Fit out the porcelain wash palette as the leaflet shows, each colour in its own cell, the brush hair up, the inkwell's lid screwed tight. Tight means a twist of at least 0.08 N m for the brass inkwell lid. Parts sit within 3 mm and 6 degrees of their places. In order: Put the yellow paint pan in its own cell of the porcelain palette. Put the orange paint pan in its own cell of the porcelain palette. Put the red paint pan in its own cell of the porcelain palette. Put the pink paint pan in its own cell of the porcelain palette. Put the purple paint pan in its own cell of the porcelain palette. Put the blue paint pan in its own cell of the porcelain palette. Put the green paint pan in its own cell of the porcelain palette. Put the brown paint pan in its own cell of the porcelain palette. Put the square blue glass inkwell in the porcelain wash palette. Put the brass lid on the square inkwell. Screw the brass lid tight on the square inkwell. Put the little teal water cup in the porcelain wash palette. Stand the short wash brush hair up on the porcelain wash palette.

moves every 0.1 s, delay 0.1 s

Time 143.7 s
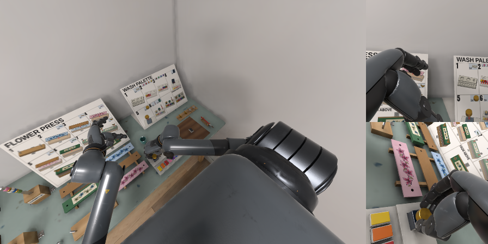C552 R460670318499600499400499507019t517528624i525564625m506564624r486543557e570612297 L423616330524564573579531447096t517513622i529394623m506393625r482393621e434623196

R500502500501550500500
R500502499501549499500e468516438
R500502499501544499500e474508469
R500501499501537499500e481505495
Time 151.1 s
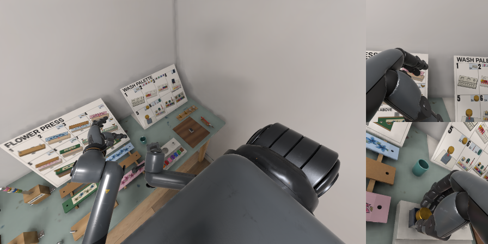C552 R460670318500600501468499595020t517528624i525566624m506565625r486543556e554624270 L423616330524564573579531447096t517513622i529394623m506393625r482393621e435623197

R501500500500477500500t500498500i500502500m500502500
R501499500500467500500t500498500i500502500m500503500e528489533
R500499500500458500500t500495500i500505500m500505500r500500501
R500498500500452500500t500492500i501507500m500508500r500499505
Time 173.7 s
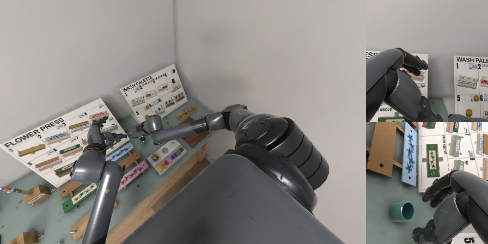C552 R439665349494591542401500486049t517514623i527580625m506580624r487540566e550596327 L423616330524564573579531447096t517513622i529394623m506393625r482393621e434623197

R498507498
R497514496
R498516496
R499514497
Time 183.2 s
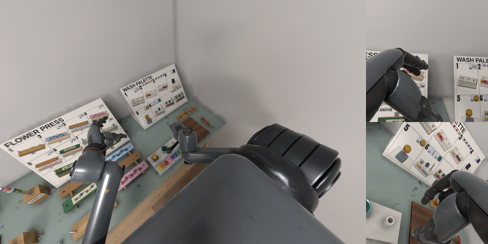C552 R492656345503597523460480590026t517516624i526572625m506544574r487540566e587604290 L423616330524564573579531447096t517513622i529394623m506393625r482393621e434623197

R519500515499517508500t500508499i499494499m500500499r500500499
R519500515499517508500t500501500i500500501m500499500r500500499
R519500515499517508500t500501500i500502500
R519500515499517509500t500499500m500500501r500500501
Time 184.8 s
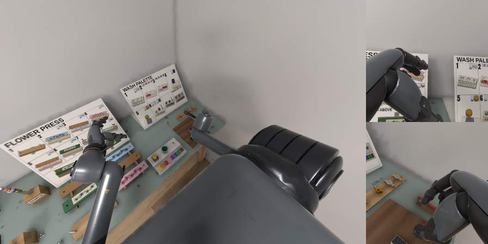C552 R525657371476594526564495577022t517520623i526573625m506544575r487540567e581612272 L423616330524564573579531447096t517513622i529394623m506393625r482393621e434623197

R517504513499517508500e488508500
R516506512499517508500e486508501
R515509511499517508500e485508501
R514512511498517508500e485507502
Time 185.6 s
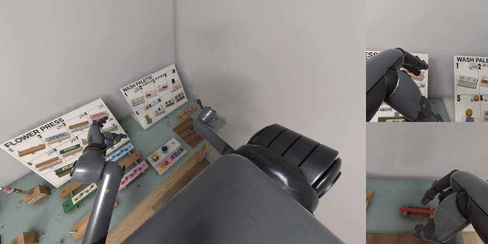C552 R538666381469588536592518535022t517520623i526573625m506544575r487540567e569619273 L423616330524564573579531447096t517513622i529394623m506393625r482393621e434623197

R506510504499510504500e491503503
R503505502
hold
R500500500500500500500
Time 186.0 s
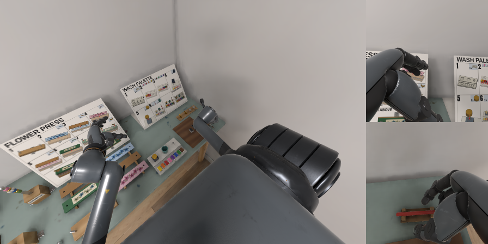C552 R540669383469587539594523524022t517520623i526573625m506544575r487540567e565620275 L423616330524564573579531447096t517513622i529394623m506393625r482393621e434623197

R500500500
R501501500
R504506502
R508512503
R509514504
R509514503
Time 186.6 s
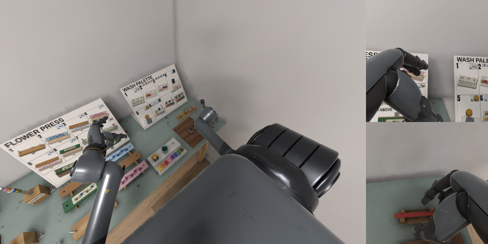C552 R542672383469587539594523524022t517520623i526573625m506544575r487540567e565620275 L423616330524564573579531447096t517513622i529394623m506393625r482393621e434623197

R505513502
R502512501
R500511500
R499509500
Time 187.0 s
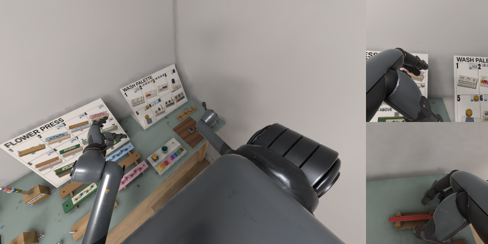C552 R544678384469587539594523524022t517520623i526573625m506544575r487540567e565620276 L423616330524564573579531447096t517513622i529394623m506393625r482393621e434623197

R499507500
R500505500
R501505500
R500504500
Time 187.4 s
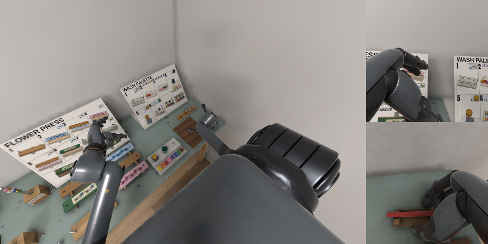C552 R544681384469587539594523524022t517520623i526573625m506544575r487540567e564620276 L423616330524564573579531447096t517513622i529394623m506393625r482393621e434623197

hold
hold
Ri500501501
hold
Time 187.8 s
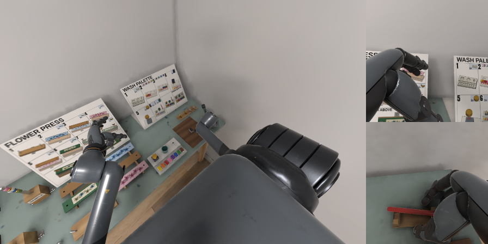C552 R544681385469586540594522524021t517520623i526572624m506544575r487540567e564621276 L423616330524564573579531447096t517513622i529394623m506393625r482393621e434623197

Rt500503500i500499500
R500500500t500505500i500495500
R499496500
R499495500t500504500
Rt500503500i500495500
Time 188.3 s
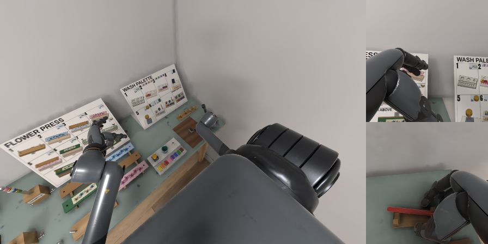C552 R544681384469587539594523524016t517524623i525568625m506544575r487540567e564621276 L423616330524564573579531447096t517513622i529394623m506393625r482393621e434623197

R501500499t500503500i500495500
R501501500t500503500
Rt500503500i500495500
Rt500503500i500495500
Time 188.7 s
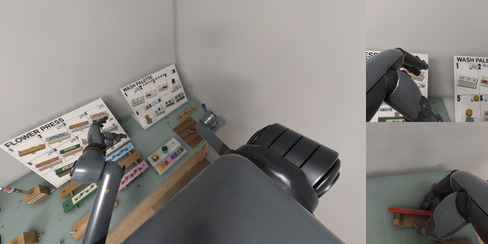C552 R544680384469587539594523524010t517527623i525563625m506544575r487540567e564621276 L423616330524564573579531447096t517513622i529394623m506393625r482393621e434623197

Rt500504500i500495500
Ri500495500
Rt500504500i500495500
Rt499504500i499495500
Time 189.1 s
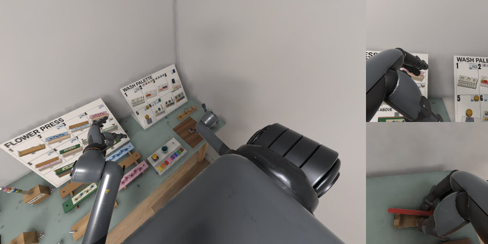C552 R544680384469587539594523524003t517531623i524558625m506544575r487540567e564621276 L423616330524564573579531447096t517513622i529394623m506393625r482393621e434623197

Rt499504500i499494500
Rt500504500
Rt501503499i500496498m500500499r500500499
Ri500496498m500500497r500500497
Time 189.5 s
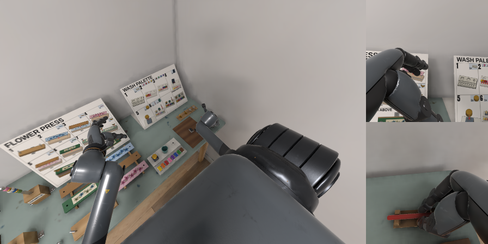C552 R544680384469587539594523524000t516534624i524554626m506544575r487540567e564621276 L423616330524564573579531447096t517513622i529394623m506393625r482393621e434623197

hold
Rm500500497r500500497
Rm500500497r500500497
hold
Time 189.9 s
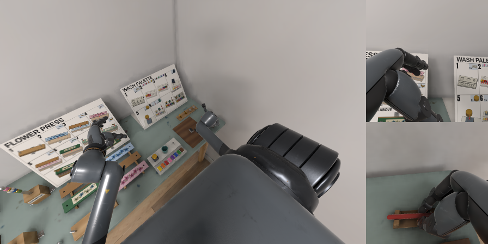C552 R544680384469587539594523524000t517533623i524553625m506544572r487540564e564621276 L423616330524564573579531447096t517513622i529394623m506393625r482393621e434623197

R500498500
R500487499e506498500
R499475499
R497471498501496496500
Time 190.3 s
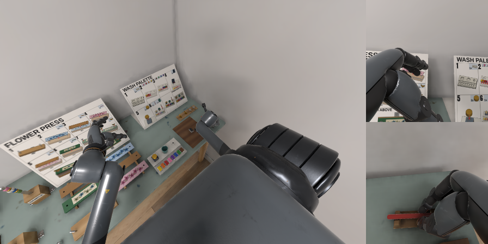C552 R544678384469587539594523524000t517533623i524553625m506544570r487540562e565620276 L423616330524564573579531447096t517513622i529394623m506393625r482393621e434623197

R496472497502493492500
R495474495502490489500
R494473495502489487500
R493474495502488486500e515493502
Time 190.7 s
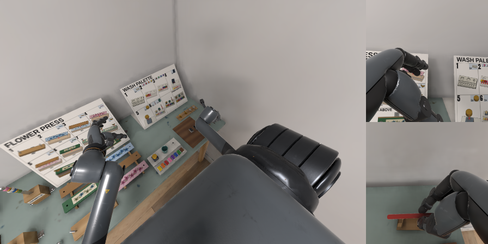C552 R543666383474589538593513533000t517533623i524553625m506544570r487540562e568619275 L423616330524564573579531447096t517513622i529394623m506393625r482393621e434623197

R493475495502488486500e516492503
R493475495503488487500e515492502
R492475494503488487500
R491477492502487487500
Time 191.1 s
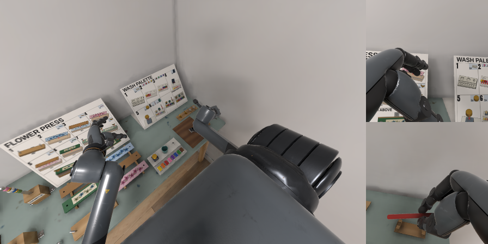C552 R540655381486591538587492550000t517533623i524553625m506544570r487540562e575616275 L423616330524564573579531447096t517513622i529394623m506393625r482393621e434623197

R490480491502488487500
R488485490503488486500
R486488488503488486500
R484491486502488487500
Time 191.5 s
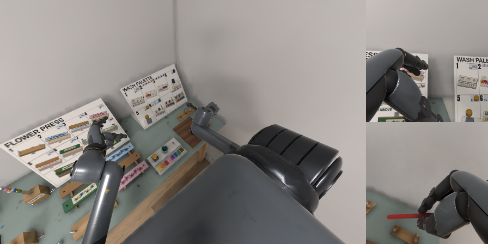C552 R536646377498592540572474564000t517533623i524553625m506544570r487540562e580613276 L423616330524564573579531447096t517513622i529394623m506393625r482393621e434623197

R482494485502488487500e509493505
R481497483502488487500e509493506
R480499482502488487500
R480500482503488487500
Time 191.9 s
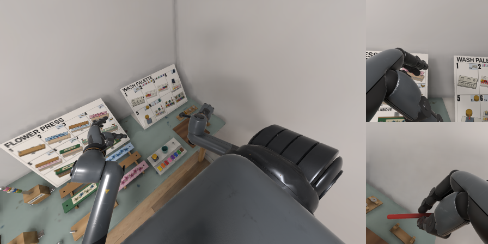C552 R529643371509590543553459574000t517533623i524553625m506544570r487540562e583610278 L423616330524564573579531447096t517513622i529394623m506393625r482393621e434623197

R479501482503488486500
R479501482502488486500
R479501481502488487500
R480501481502488487500e501497508
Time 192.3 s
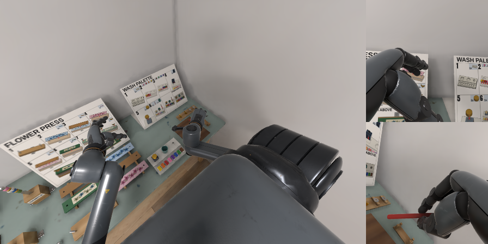C552 R520643363519585549529447580000t517533623i524553625m506544570r487540562e584609280 L423616330524564573579531447096t517513622i529394623m506393625r482393621e434623197

R480501482502488487500
R480501482502487487500
R480501481502488487500
R479501481503488487500
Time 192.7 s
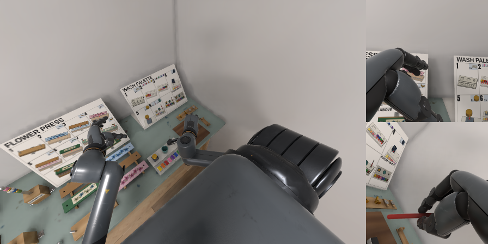C552 R512643355526579556502442581000t517533623i524553625m506544570r487540562e584608283 L423616330524564573579531447096t517513622i529394623m506393625r482393621e434623197

R479501481503488487500
R480501481502488486500e496500509
R481501481502488486500
R481501482502488487500
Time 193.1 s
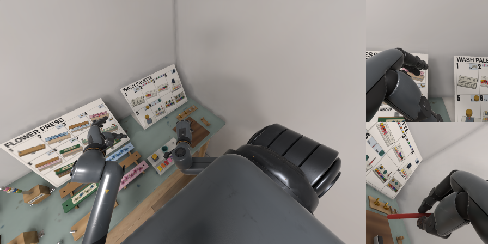C552 R503643347530571564476441577000t517533623i524553625m506544570r487540562e582609285 L423616330524564573579531447096t517513622i529394623m506393625r482393621e434623197

R481503482502488487500
R482504484502488487500
R484505485502488487500
R483509484502487486500
